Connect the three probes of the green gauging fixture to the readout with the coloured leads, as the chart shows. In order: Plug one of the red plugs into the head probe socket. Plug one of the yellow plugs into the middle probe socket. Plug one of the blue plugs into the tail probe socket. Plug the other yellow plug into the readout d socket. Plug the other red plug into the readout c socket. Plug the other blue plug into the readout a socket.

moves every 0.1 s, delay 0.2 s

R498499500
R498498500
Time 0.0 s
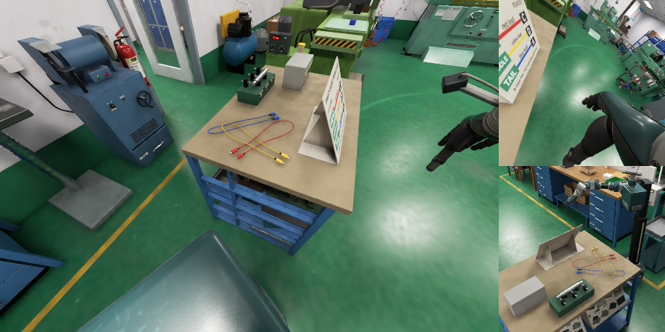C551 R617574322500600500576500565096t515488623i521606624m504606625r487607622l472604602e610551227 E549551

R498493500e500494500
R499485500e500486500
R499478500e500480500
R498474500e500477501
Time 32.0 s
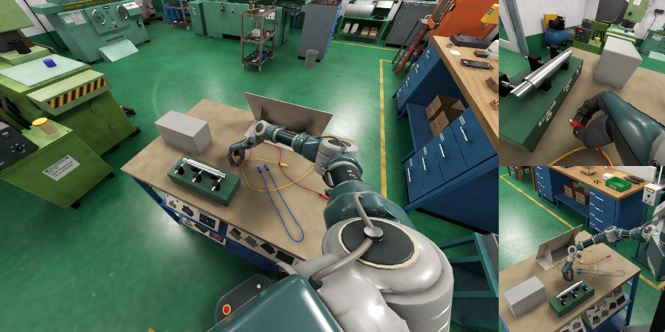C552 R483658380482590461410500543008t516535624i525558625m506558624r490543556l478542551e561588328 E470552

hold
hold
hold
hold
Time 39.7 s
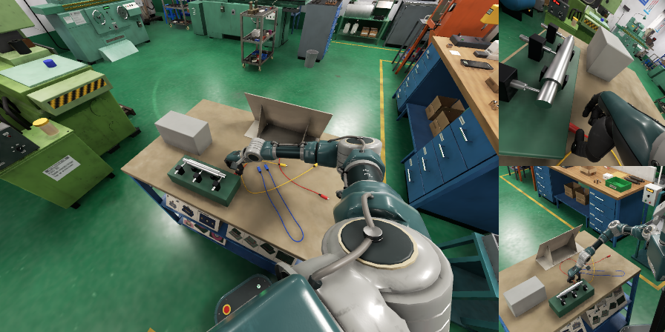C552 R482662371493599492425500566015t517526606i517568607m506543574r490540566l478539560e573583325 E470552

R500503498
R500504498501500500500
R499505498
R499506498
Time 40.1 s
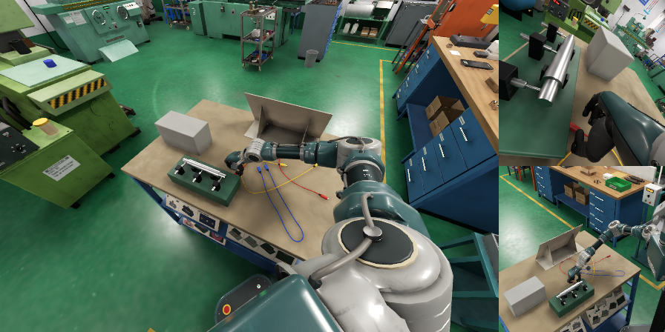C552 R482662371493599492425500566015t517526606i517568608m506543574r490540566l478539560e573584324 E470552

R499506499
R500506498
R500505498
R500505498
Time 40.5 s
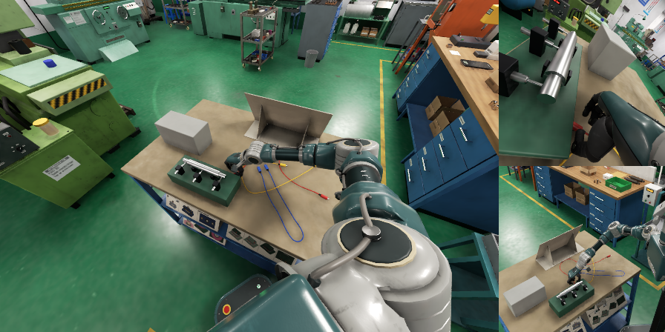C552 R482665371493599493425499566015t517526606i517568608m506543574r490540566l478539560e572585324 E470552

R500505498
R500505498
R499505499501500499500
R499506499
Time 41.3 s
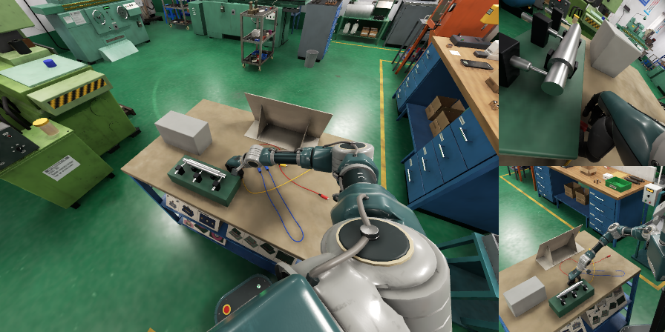C552 R482670371494600493425500566015t517526606i517568608m506543574r490540566l478539560e571587324 E470552

R500505498
R500505498
R500499498
hold
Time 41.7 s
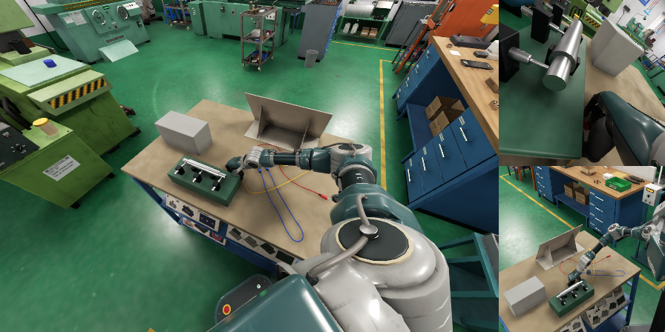C552 R482672371493600494425499566015t517526606i517568607m506543574r490540566l478539560e570589324 E470552

R499499499t500499501
hold
hold
hold
Rt500502500i500498500
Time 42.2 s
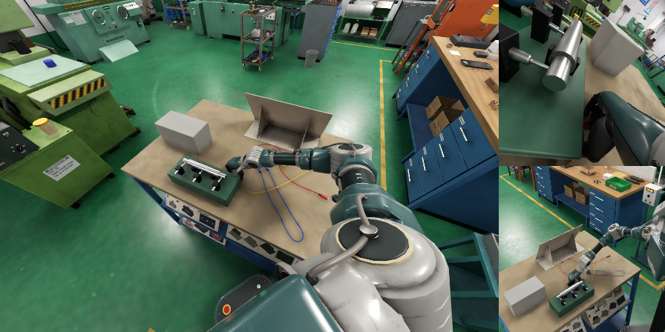C552 R482672371494600493425500566015t517526607i517568608m506543574r490540566l478539560e570588324 E470552

R500500498t500505500i500495500
hold
Ri501495500
R499501498i501495500
Rt501501500i501495500
Rt500502500i500495500
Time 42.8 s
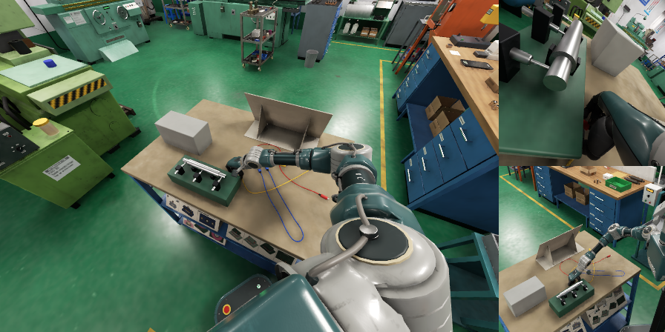C552 R482672371494600493425500566009t517530607i518564608m506543574r490540566l478539560e570588324 E470552

Rt500503500i500495500
Rt501500500i500499500
Rt501502499i501498499m500500499r500500499l500500499
Rt501503498i501497498m500500497r500500497l501500497
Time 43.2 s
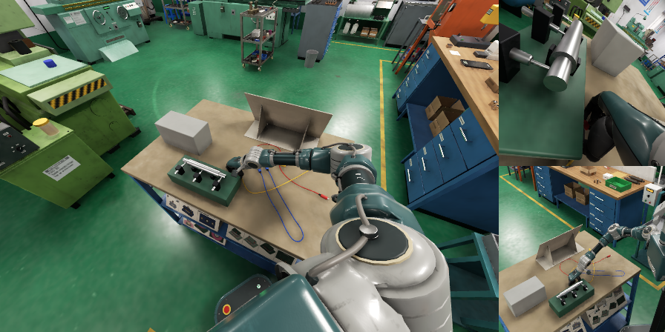C552 R482672371494600493425499566005t517531607i518558608m506543574r490540566l478539560e570588324 E470552

R500500498t500504498i500496498
Rm500500497r500500497
Rm500500497r500500497l500500498
hold
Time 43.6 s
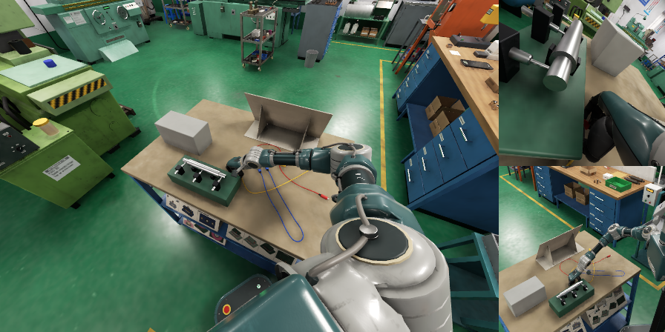C552 R482672371493600493425499566003t518533606i519558608m506543572r490540564l479539557e570589324 E470552

Rt500502499m500500497r500500497l500500498
Ri501495498m500500497l500501498
hold
R500499499m500501498r500501498l500501498
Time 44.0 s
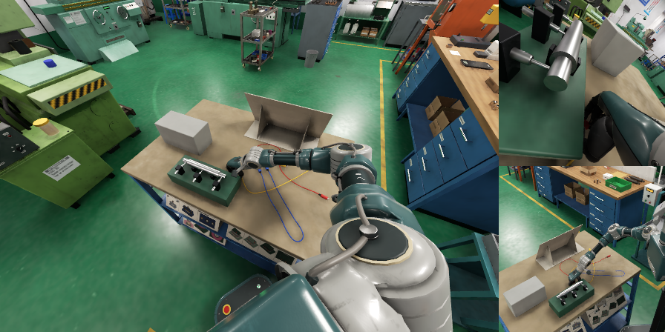C552 R482672371494600493425500566003t518533606i518559608m506544568r490540561l479540555e570589324 E470552

R500497499
R500494499
R499492499m500500499r499501499
R499491499500500499500
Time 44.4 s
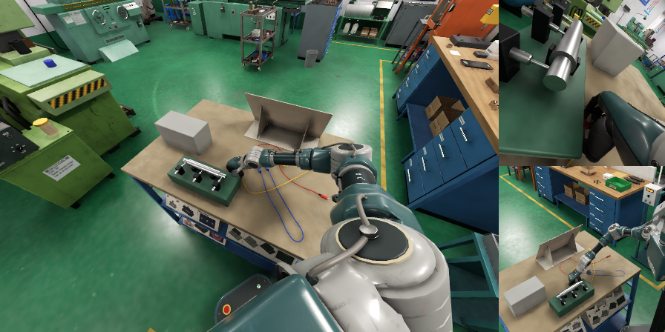C552 R482672371494600493425500566003t518533606i518559608m506544565r490541558l479541553e570588324 E470552

R500490500
R500490501500499500500
R500491502500498501500
R501493503499495501500
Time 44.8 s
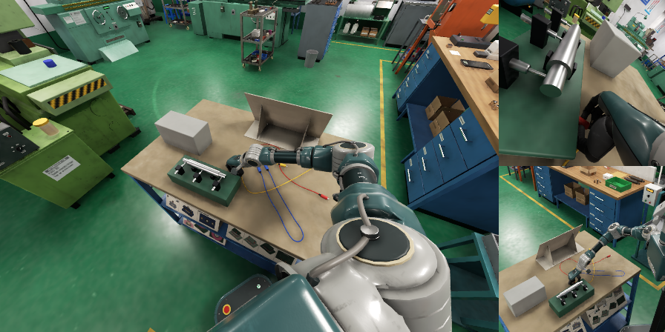C552 R482668371495600493425500566003t518533606i518558608m506544565r490542558l478541553e571587324 E470552

R501494504498493501500
R501495504497492502500
R501495504497492502500
R501496504497492502500
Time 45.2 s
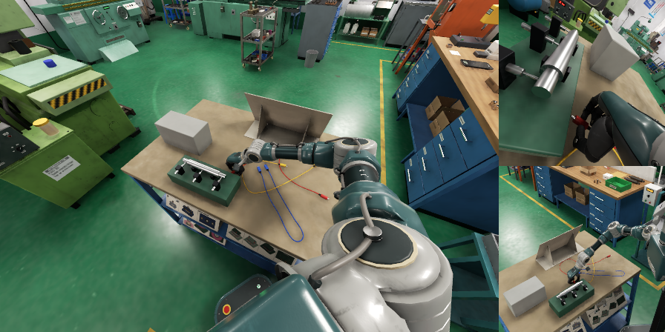C552 R483666373494599491421500562003t518533606i518558608m506544565r490542558l478541553e571584325 E470552

R500496504497492502500e494499503
R500497503497492502500
R500498503497492502500
R500499502497493501500
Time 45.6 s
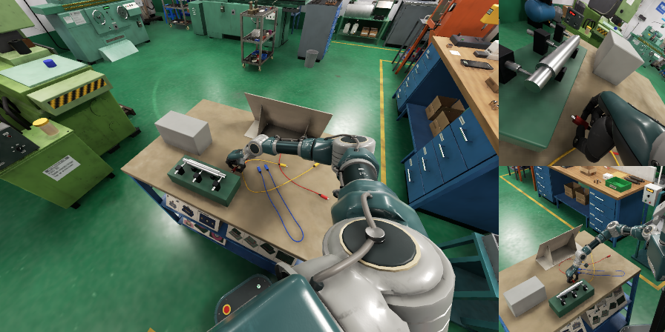C552 R483664375492599486415501552003t518533606i518558608m506544565r490542558l478541553e569583326 E470552

R500499501498495501500
R499498500
R500499499500499501500
hold
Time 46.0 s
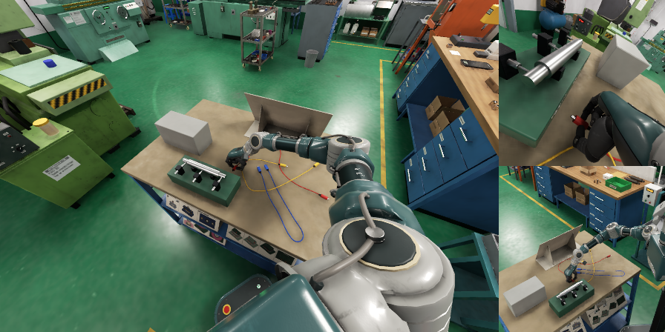C552 R483664376491598481410500544003t518533606i518558608m506544565r490542558l478541553e567585327 E470552

hold
hold
hold
R499499497502500499500t499503498i501494497r500501500
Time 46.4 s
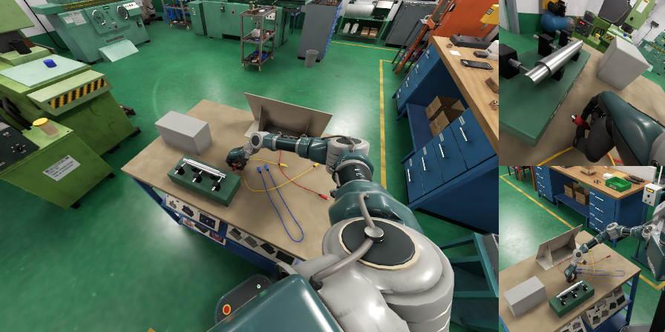C552 R483664376491598481410500543003t518533606i518558608m506544565r490542558l478541553e567586327 E470552

R499499496503500498500t499506497i501492496
R498499495505500497500t500508496i502490495m500500499r500501499l500501499
R497500494506500496500
R496500493507500496500t500508496m500501499
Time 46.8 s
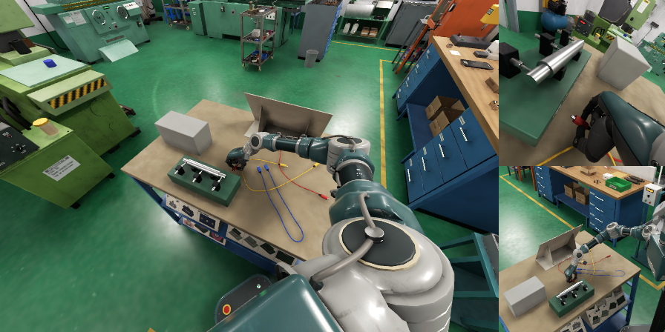C552 R483664376492598483410500543003t518533606i518558608m506544565r490542558l478541553e567585327 E470552

R496499492507500497500r500501499l500500499
R496499493507500497500
R497499493506500497500e500494502
R497499494505500497500
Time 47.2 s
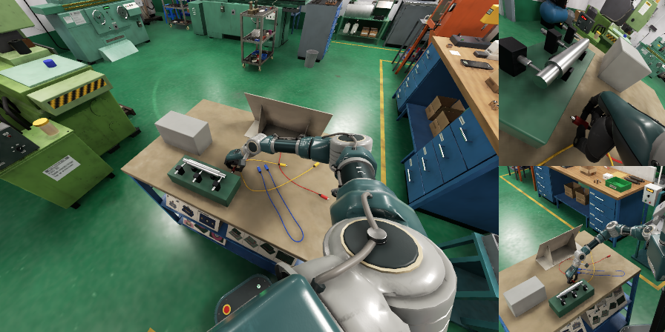C552 R482664374497600492410500543003t517534606i519558608m506545563r490543557l478542552e569583327 E470552

R498499495504500498500
R498499496
R499499498501500500500
hold
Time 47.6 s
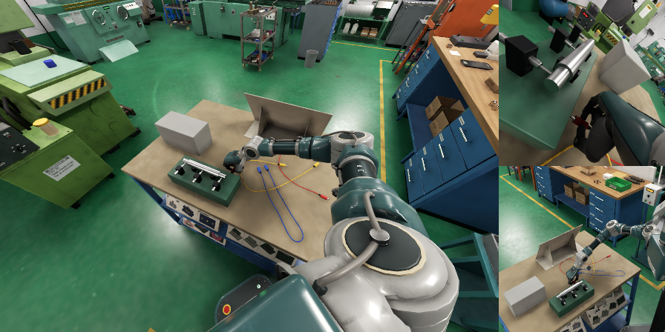C552 R481664373501600499410501543003t517534606i519558608m506545563r490543556l478542551e569581328 E470552

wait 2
R499499497501501500500
R499499496501503500500
R499498496501504499500
R498498497501504499500
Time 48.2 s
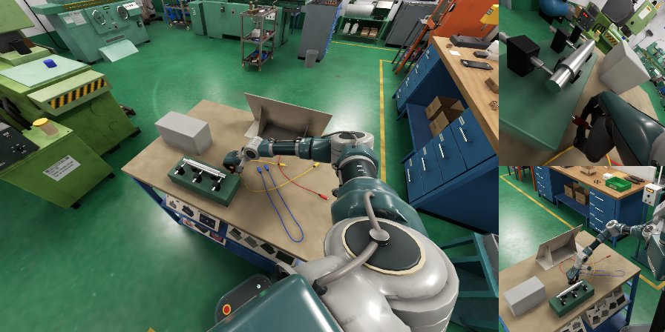C552 R481664373500600500410500544003t517534606i519558608m506545563r490543556l478542551e569581327 E470552

R498498496501503500500
R498499495501502500500
R499499495
R498500495
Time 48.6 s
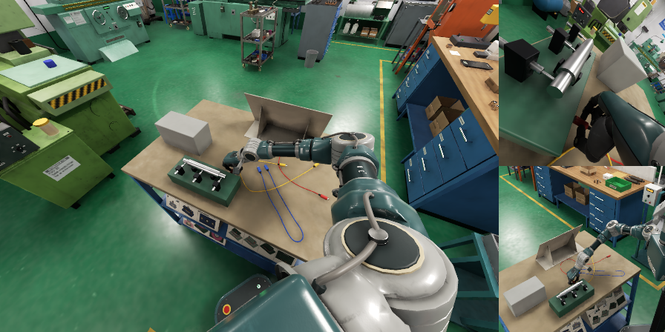C552 R481664372501600502413500549003t517534606i519558608m506545563r490543556l478542551e570582327 E470552

R498499495
R498499495
R498499495
R497500494
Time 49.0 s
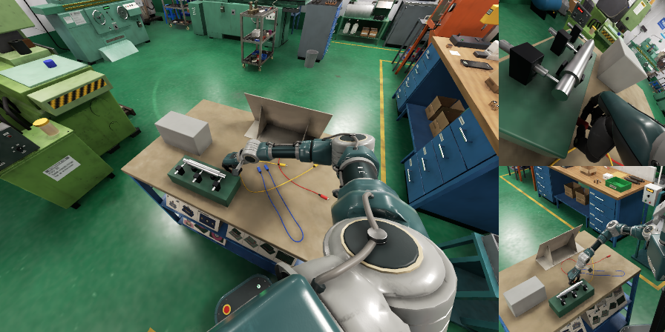C552 R480664370501600502413500549003t517534606i519558608m506545563r490543556l478542551e570582327 E470552

R500499499
R500499499t502508497i502489494m500500499
hold
hold
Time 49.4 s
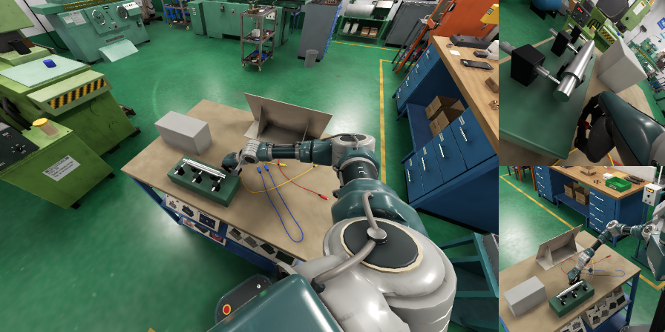C553 R480664370501600502413500549003t516534606i519558608m506545563r490543556l478542551e570583326 E470552

hold
hold
hold
hold
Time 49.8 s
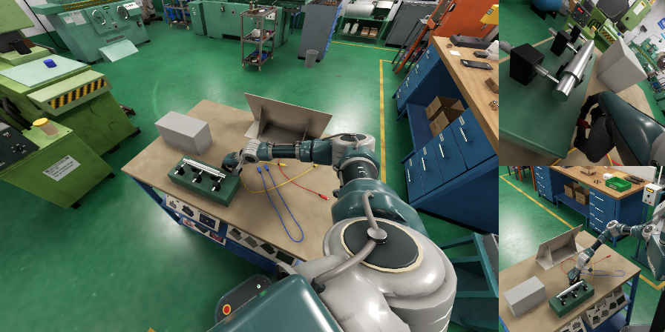C552 R480664370501600502413500549003t516534606i521557608m506545562r490543556l478542551e570582326 E470552

R499499498500501500500
R500499499500504500500
R500499500499506500500
R500499500500507500500t503508496
R500499499500507500500
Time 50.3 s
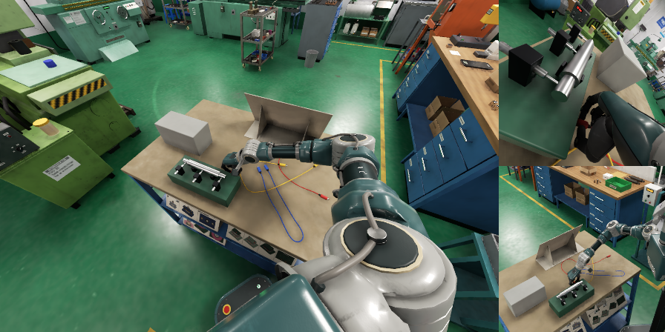C552 R480664370501600502414500551003t516534607i522557608m506545562r490543556l478542551e570583326 E470552

R500500497500505500500
R499499497500503500500
R498499496
R498499494
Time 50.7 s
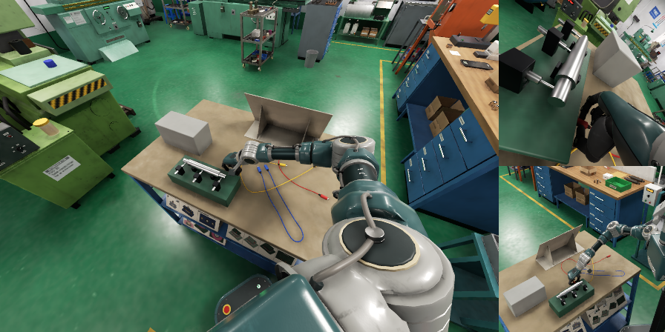C552 R480664371501600501419500559003t517534606i522557608m506545562r490543556l478542551e570584326 E470552

R500499498
hold
hold
hold
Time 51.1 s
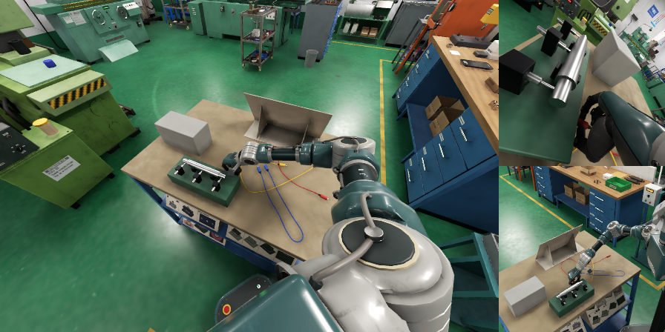C553 R480664370501600501420500559003t517534606i521557608m506545562r490543556l478542551e570584325 E470552

hold
Rt503509496
hold
hold
R498499497
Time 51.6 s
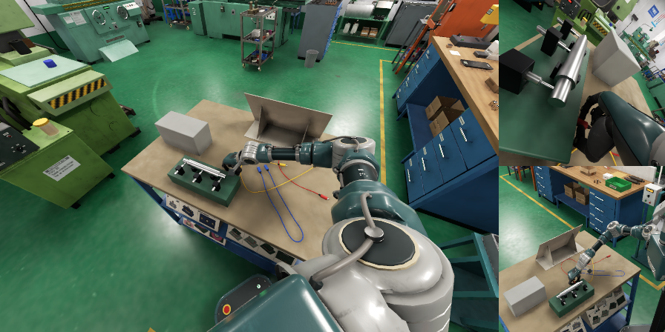C552 R480664370501600501419500559003t518534606i522557608m506545562r490543556l478542551e570584325 E470552

hold
R498500496
R498500495
R498500495
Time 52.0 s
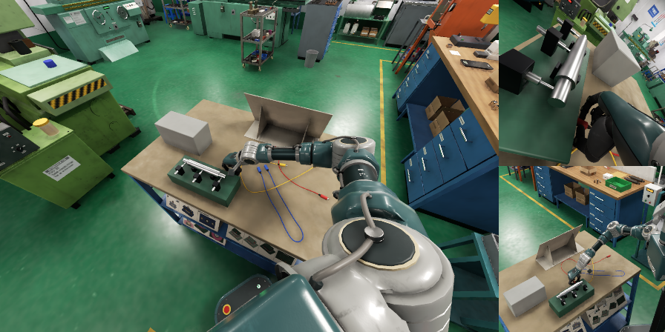C552 R480664370501600501419500559003t518534607i522557608m506545562r490543556l478542551e570584325 E470552

R498500494
R497500494
R499499498
hold
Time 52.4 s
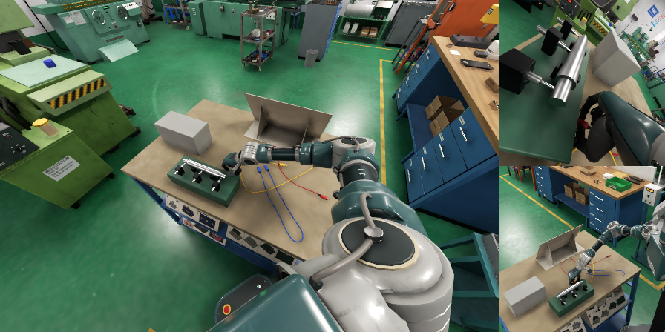C553 R480664370501600501420500559003t518534606i521557608m506545562r490543556l478542551e570584325 E470552

hold
R499500498
Rt504509496i499490493
hold
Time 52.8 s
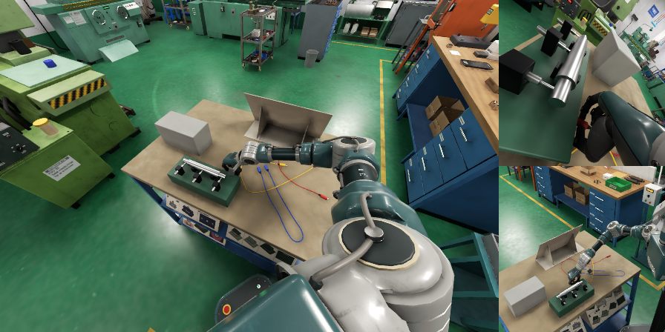C552 R480664370501600501419500559003t518534607i521557608m506545562r490543556l478542551e570584325 E470552

hold
Ri502491495
hold
hold
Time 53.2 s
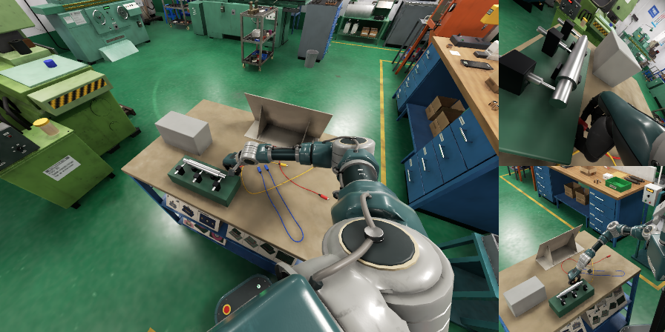C552 R480664370501600501419500559003t521533607i518557608m506545562r490543556l478542551e570584326 E470552

R500500501501499500500
R500500503501497500500
R501501506500495500500
R502501508500494500500
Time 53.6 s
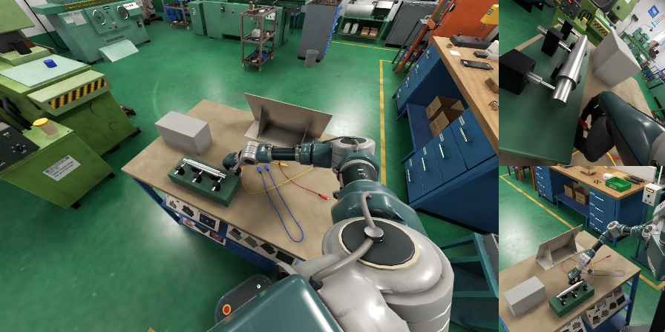C552 R480664371501600501419500559003t521533607i519557608m506545562r490543556l478542551e570584326 E470552

R502503510500493500500
R500506509500493500500t499509496
R498508507500494500500
R497509505500495500500
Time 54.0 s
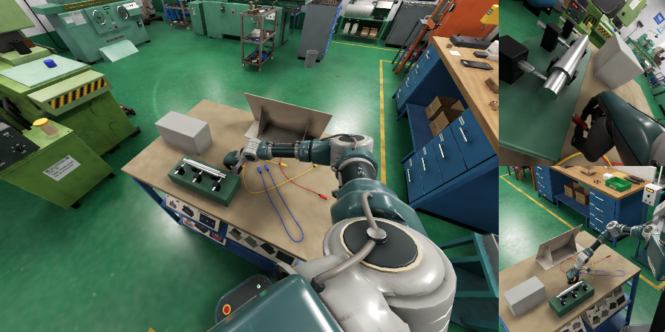C552 R481665374501600501415500552003t521533607i519557608m506545562r490543556l478542551e569583327 E470552

R497510504500496501500
R497509503500497501500
R498508501500498500500
R498506500500499500500
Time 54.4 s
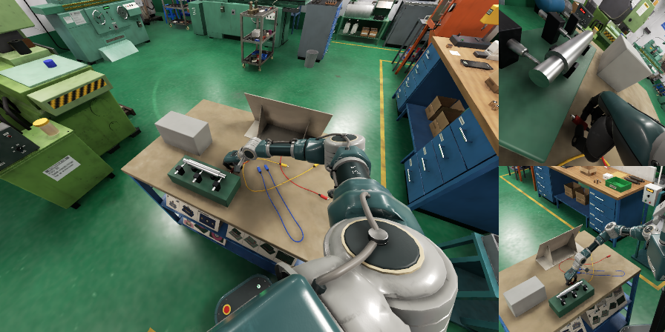C552 R480669377500600501411500545003t520533607i519557608m506545562r490543556l478542551e565584328 E470552

hold
R499501498
hold
hold
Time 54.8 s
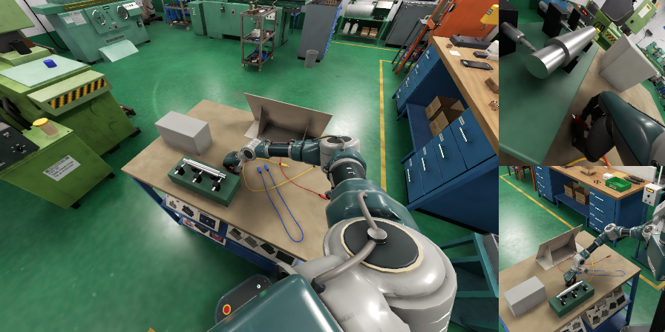C552 R480671378500600501410500544003t520533607i519557608m506545562r490543556l478542551e563586328 E470552

Rt500507497i501493496
Rt500502499i500497499
R499500498t500499500i500501500
Rt500498500i500501500
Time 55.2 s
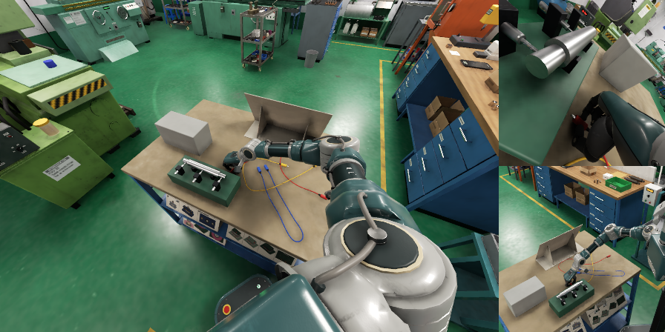C552 R479671378500600501410500544003t520533607i519557608m506545562r490543556l478542551e563586328 E470552

Rt500497501i500502500
R500500498t500497501i500502500
Rt500494501i500507499m500499502r500499501l500499501
R500499498500499500500t498490499i499512499m500499506r500500503l500500503
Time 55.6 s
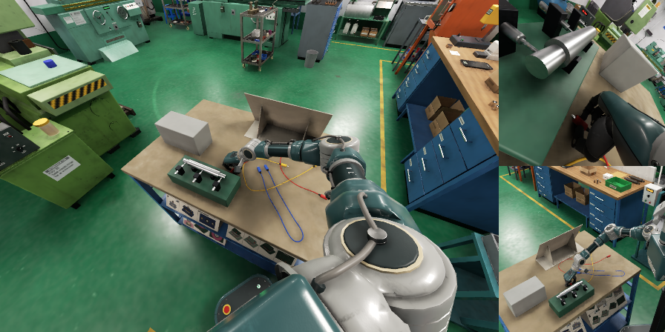C552 R479671378500600500410500544006t520531607i519559608m506545562r490543556l478542551e563586328 E470552

Ri498510500r500499504l501499503
R499499498500500500500t498497499i499505500m500500506r500497505l501498506
R499499498t499501500m500500506r500498506l501499503
Rt499502500l500500503
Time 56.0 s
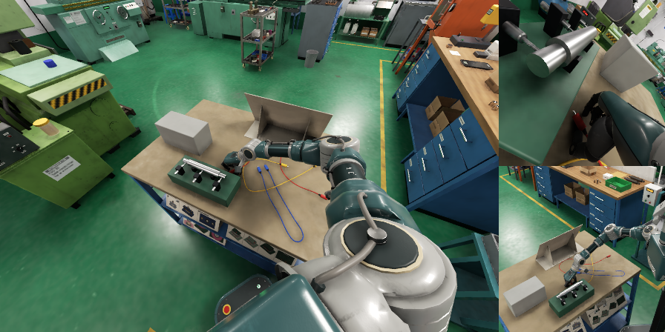C552 R480672378500600500410500543020t518522607i518570607m506544567r490543559l478541553e563586328 E470552

R500498499m500500503l500500502
R500495499m500500502r500500502
R500492499
R500487498l501500501
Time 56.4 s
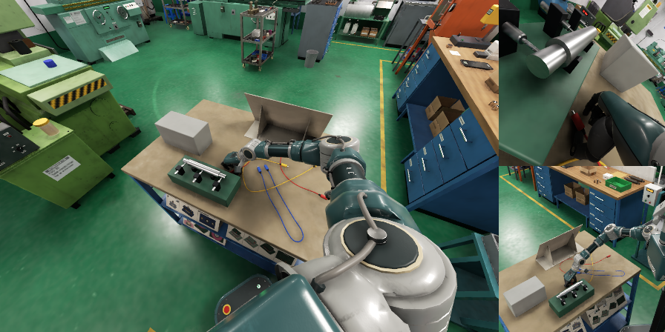C552 R479672378500600500410500543020t517523606i517570607m506544573r490541564l478540558e563586328 E470552

R500484498
R499483498
R499486498e502491503
R499491498
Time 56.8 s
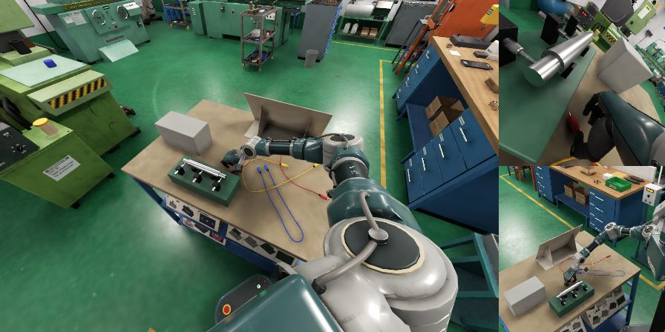C552 R480667378500600500410500543019t517523606i517570607m506544574r490540566l479539559e565584328 E470552

R500496498
hold
hold
hold
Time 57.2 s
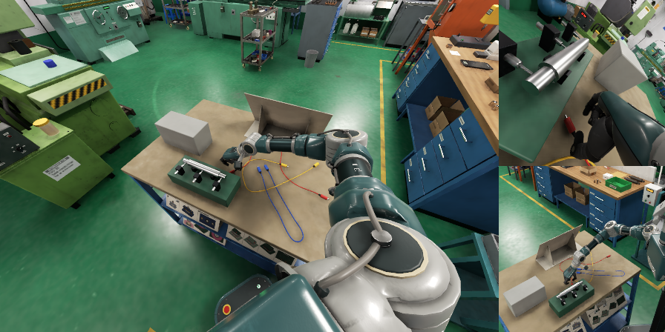C552 R479663378500600500410500543019t517523606i517570607m506544574r490540566l479539559e565581329 E470552

hold
Rt500498504i499504506m500499504
Rt501489513i500515515m499504522
Rt500477517i503527516m498528543
Rt499471513i506527510m500552544
Rt498476504i506518502m501552527
Rt498487499m502537508
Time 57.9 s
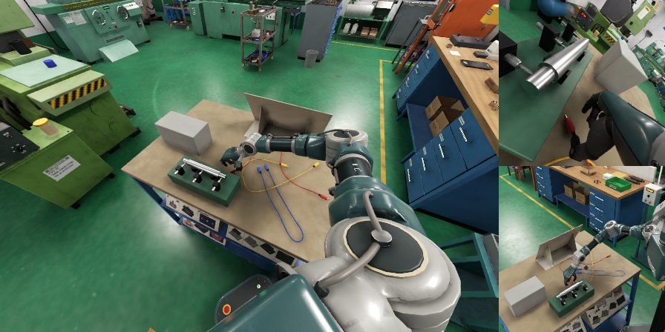C552 R479663378500600500410500543053t517507622i518593624m504557609r490540566l479539559e565581329 E470552

Ri502502499m501518500
hold
Rt500502501i501500500m500497500
R499499498500502500500t500508501i501494500m500489500
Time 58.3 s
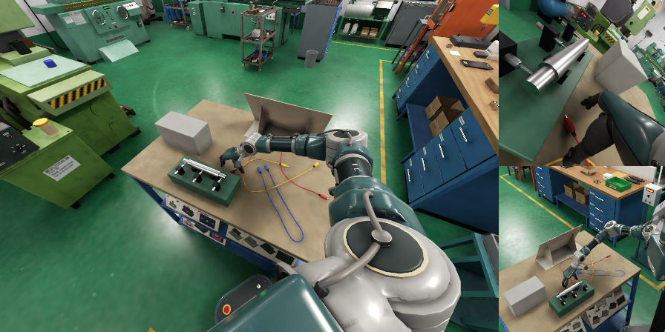C552 R479663378500600500410500543096t515489623i523602626m506604626r490540566l479539559e565581329 E470552

R499499498500504500500t500512501i500491500m500488500
R499499497501507501500t500513501i500492499m500489500
R500500495501509501500i500492499m500488500
R500500495501510501500i500490500m500488500
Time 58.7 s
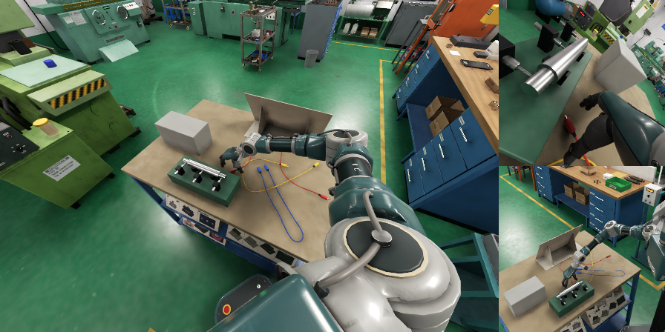C552 R479663378500600500411500546086t515494624i524595626m506596625r490540566l479539559e566581329 E470552

R499499495501511501500t500502498i500489500m500488500
R498499495501511501500t500507499i500488500m500488500
R499500495500510500500t500510500i500489500m500489500
R499500495500510500500t500511500i500495500m500495500
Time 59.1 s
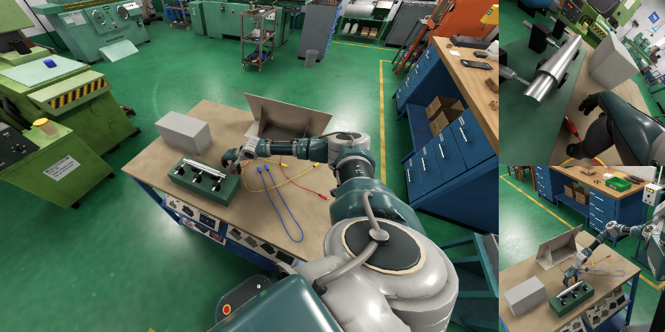C552 R479663377498600501418498557063t515504625i524583626m506582626r490540566l479539559e567583328 E470552

R498499496501510501500t500511500i500494500m500496500
R499500496501508501500t500510500
R499500496501506500500t500502499i500496499m500496499
Rt500501500i500499500m500499500
